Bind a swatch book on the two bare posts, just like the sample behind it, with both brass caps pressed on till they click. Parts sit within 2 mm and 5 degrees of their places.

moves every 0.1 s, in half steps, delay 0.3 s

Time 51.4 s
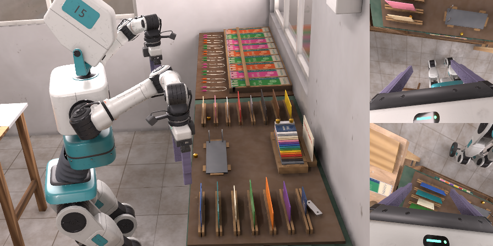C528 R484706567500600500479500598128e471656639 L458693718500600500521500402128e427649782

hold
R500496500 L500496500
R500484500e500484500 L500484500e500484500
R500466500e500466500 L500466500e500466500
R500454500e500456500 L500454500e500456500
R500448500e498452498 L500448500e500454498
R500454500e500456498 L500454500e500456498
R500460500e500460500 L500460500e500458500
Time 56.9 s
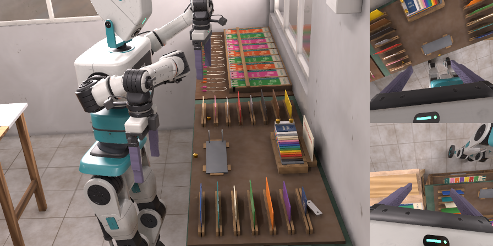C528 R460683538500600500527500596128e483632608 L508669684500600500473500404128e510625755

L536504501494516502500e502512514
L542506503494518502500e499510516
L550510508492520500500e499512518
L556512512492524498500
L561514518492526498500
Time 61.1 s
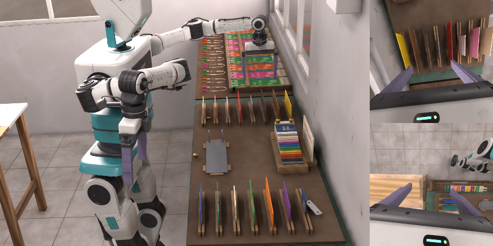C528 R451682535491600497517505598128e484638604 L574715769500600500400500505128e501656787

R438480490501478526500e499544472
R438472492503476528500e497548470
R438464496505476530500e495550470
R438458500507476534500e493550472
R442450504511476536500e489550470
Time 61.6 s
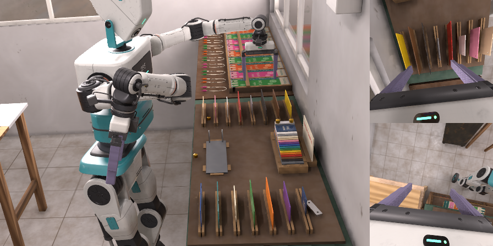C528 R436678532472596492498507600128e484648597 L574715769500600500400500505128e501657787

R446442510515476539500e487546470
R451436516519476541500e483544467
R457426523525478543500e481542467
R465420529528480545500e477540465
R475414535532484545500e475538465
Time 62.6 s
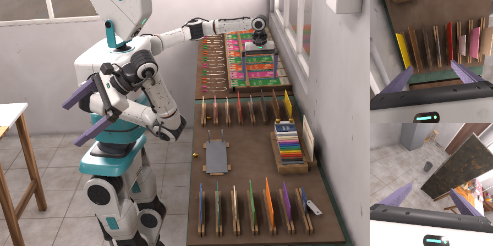C528 R411642541416554496468455583128e476671579 L574715769500600500400500505128e501657787

R526410571514542553500e418528429
R516424559492542550500e408518429
R502434546474540551500e402508433
R495440540462534553500e398496438
R495442540458530557500e394490446
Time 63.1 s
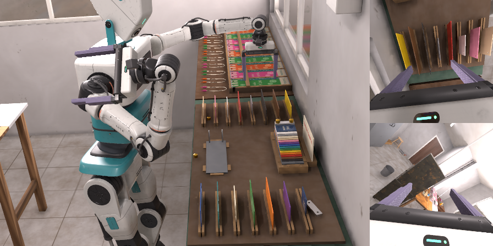C528 R416615560404507526513427567128e461680564 L574716769500600500400500505128e501657787

R501444540458526559500e397484456
R509450538460524559500e397476464
R515458539466524557500e393468470
R521466537472524553500e393468480
R525474533476524547500e398458489
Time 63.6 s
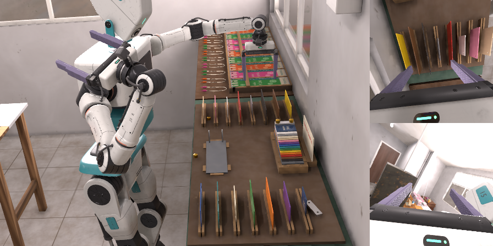C528 R416599572422476558563473573128e433679548 L574715769500600500400500505128e501656787

R525484531479522539500e408450495
R525492531481518531500e422450501
R525496531481514523500e442446504
R527496531481512519500e458442507
R529498533481508517500e464440509
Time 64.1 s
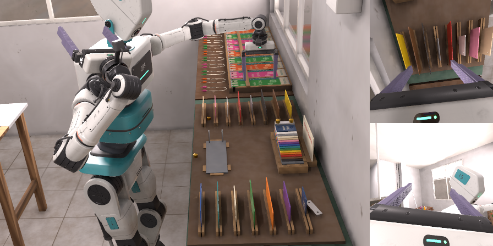C528 R422590582453465581578526557128e404668543 L574715769500600500400500505128e501656787

R533500537481504517500
R537502539481502519500e488438510
R537502541481500519500e514466502
R541506535483498519500e512454506
R541508539483496517500e512444510
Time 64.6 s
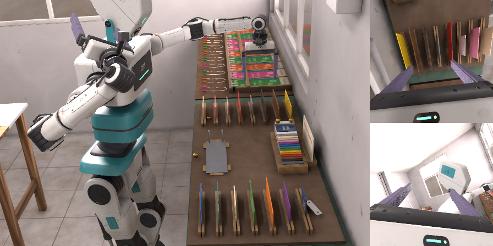C528 R430589591467473590575551542128e391648545 L574715769500600500400500505128e501656787

R537510541485494518500e520448511
R537510539485492518500e524452511
R537512535485492516500e530456509
R535514533488492514500e532462509
R531516533490490514500e532468509
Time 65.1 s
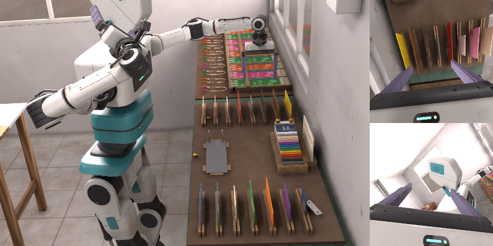C528 R440591603467483593563570535128e395635547 L574715769500600500400500505128e501657787

R527516531492490514500e534470509
R525516529494490514500e532474509
R523514525494490512500e532480509
R519514523494492510500e532484507
R517512521496492508500e526486507
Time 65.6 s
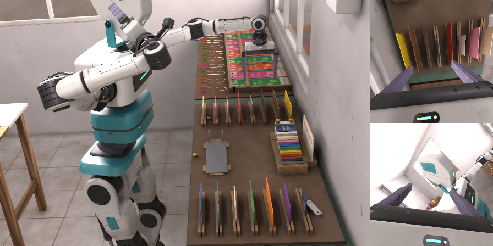C528 R449595612460488591549581532128e404624550 L574715769500600500400500505128e501656787

R513512518496492508500e524488507
R512510514496494506500e520492505
R510508510498496504500
R506506508498496504500
R504504506
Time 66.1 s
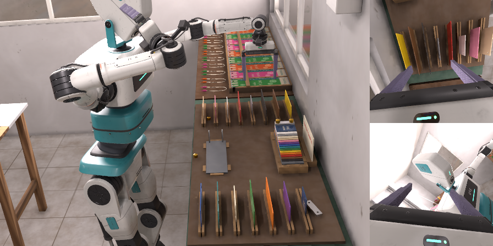C528 R454599619453489588538587531128e412620552 L574715769500600500400500505128e501656787

hold
hold
hold
R500500500
R502506506498504500500
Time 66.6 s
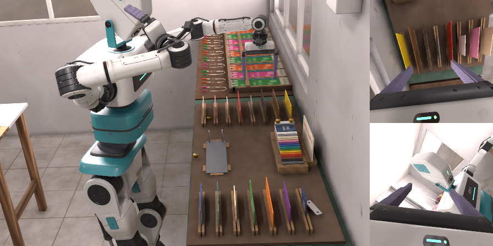C528 R456600621451489586534589531128e415618553 L574715769500600500400500505128e501656787

R508518514496510496500
R513532522492518492500
R519548529486526490500e464504499
R525562531483532483500e454504498
R531574531481536477500e450510496
R535586525479538471500e446518496
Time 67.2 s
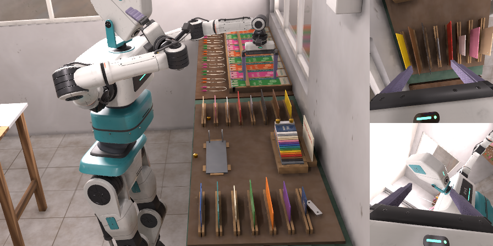C528 R458604624458493590539589525128e413619553 L574715769500600500400500505128e501656787

R539592519475538467500e446524496
R543592515475536461500e450528494
R544588509473532457500e454530494
R542582505474528455500e458536495
R540568505476524453500e464538495
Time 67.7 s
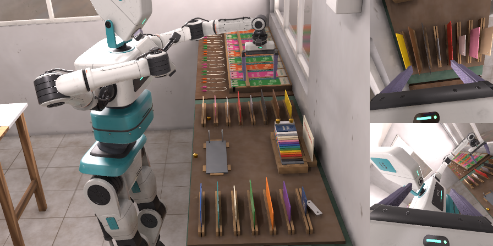C528 R466626632492517598562578492128e399623552 L574715769500600500400500505128e501657787

R536554507478518453500e472530497
R530540509481514457500
R524528509483510463500
R516518509487506472500
R512510506491504480500
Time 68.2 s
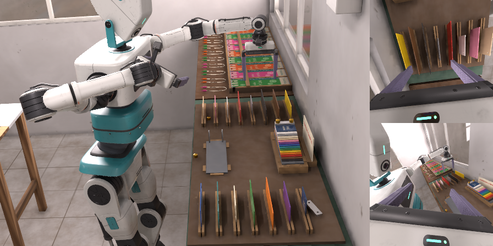C528 R478647634527533590583539460128e388633550 L574715769500600500400500505128e501656787

R506504504494502488500
hold
R500500500
hold
hold
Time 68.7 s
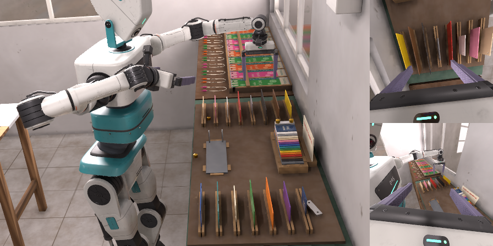C528 R482651636541534585587512453128e386638549 L574715769500600500400500505128e501656787

hold
R500504498
R500510494498500498500e500520494
R500518492496498496500e504532490
R502526492494498496500e508536488
R504534490492496496500e512540486
R504542492490494496500e517548485
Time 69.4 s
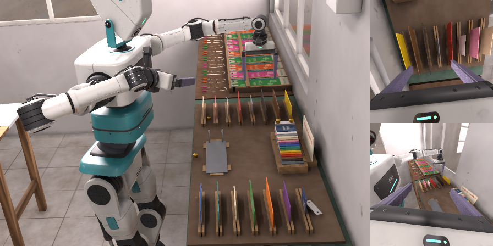C528 R482653636541534584588511453128e386639548 L574715769500600500400500505128e501656787

R508550496488494494500e527554485
R510558502486492494500e537560485
R514564508482490493500e547564486
R518568515478488491500e560562488
R521570523474486489500e570552492
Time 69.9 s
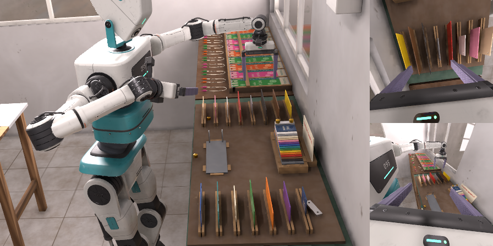C528 R484664634539539583590502457128e391652545 L574715769500600500400500505128e501656787

R525572529470486487500e578546497
R529572533468484487500e586536501
R531568537467484483500e594526509
R535562539463484479500e598514513
R537556539461486477500e601502521
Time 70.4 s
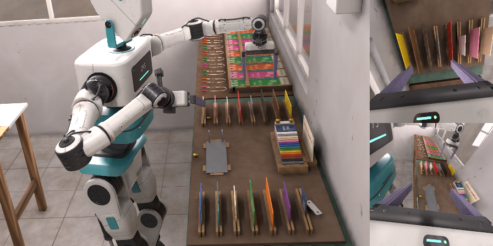C528 R490684640533554578594484471128e409668542 L574715769500600500400500505128e501657787

R539548537459486475500e599494525
R539540535459486473500e595484529
R541532531461488469500e587472533
R539522527465488469500e575468533
R537512523467488469500e565464532
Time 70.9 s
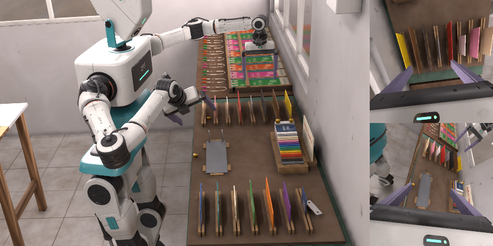C528 R500700651536572560590457497128e436671547 L574715769500600500400500505128e501656787

R533506521471490471500e557462534
R529502519475492473500e549466534
R523500517479494475500e541470527
R520498513483494479500e531474527
R514496508488494486500e519478519 Le498494500
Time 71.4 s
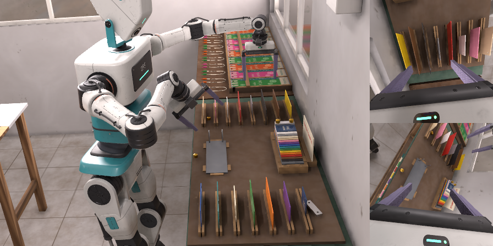C528 R510704659552575541573436523128e457662557 L574715769500600500400500505128e501656787

R508496506494496492500
hold
R500500500498500500500
hold
hold
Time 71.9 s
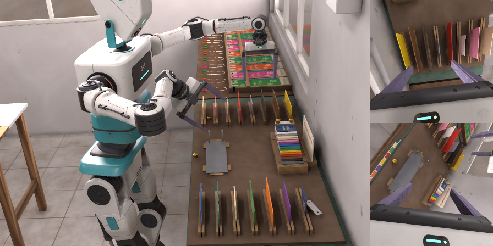C528 R514704662561571535561429535128e464656563 L574715769500600500400500505128e501656787

L500502500500500500460
L504514502500500500460
L510530502500500500460
L516550503
L518562503
L514552502500500498460
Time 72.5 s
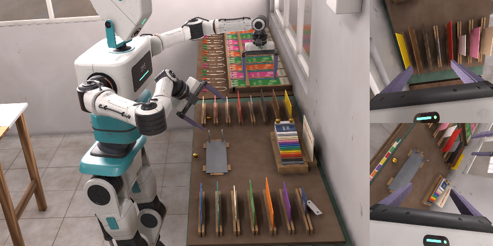C528 R514704661561571535562430535128e464656563 L574717769500600500400500505128e501656787

L506534500500500498460
R500500500 L502516500500500498460
L500504500500500500471
L500500500
hold
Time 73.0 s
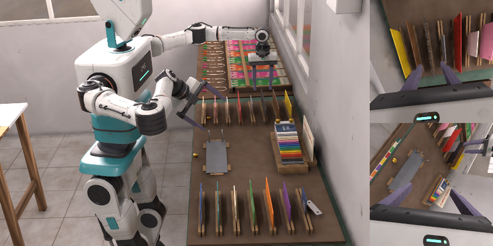C528 R514704662561571535562430535128e464656563 L577730770500600500400500505051e504661784

hold
L498508492
L499520484
L501538484
L500548488
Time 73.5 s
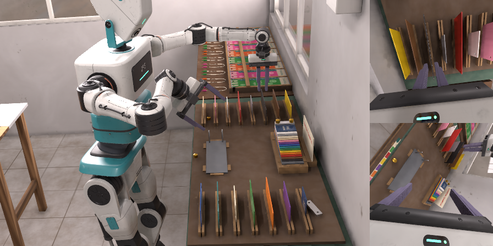C528 R514704662561571535562430535128e464656563 L577731769500600500400500505022e504661784

L500542496
L500526500
L500512500
hold
hold
